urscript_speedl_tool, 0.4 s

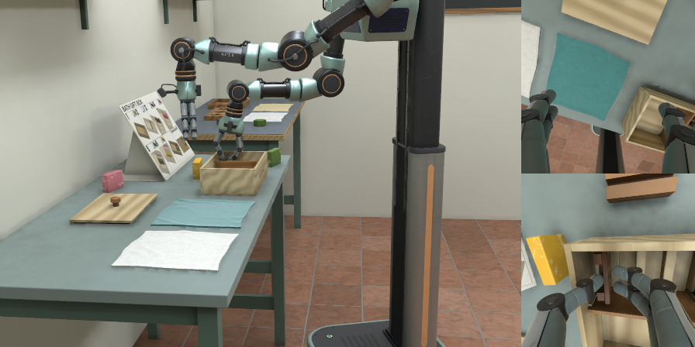R -130 486 2214, -19 98 3, 97 20 -14, 11, tips 0 -15 145, 12 13 146, -12 14 146. L -218 331 1876, 0 100 0, -16 0 99, 126, tips 0 75 145, 12 -74 147, -12 -74 147. Base. Camera 563, -1 24 97, 100 2 0

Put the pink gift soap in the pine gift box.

speedl(in_tool([0.000, -0.016, -0.091, -0.01, 0.00, 0.02]), a=5) # right
rq_move(219) # right
set_thumb([0.000, -0.008, 0.000]) # right
set_index([0.000, 0.006, 0.000]) # right
set_middle([0.000, 0.007, 0.000]) # right
speedl(in_tool([0.000, 0.000, 0.000, 0.00, 0.00, 0.00]), a=5) # left
rq_move(0) # left
set_thumb([0.000, 0.000, 0.000]) # left
set_index([0.000, 0.000, 0.000]) # left
set_middle([0.000, 0.000, 0.000]) # left
set_base([0.000, 0.000, 0.000])
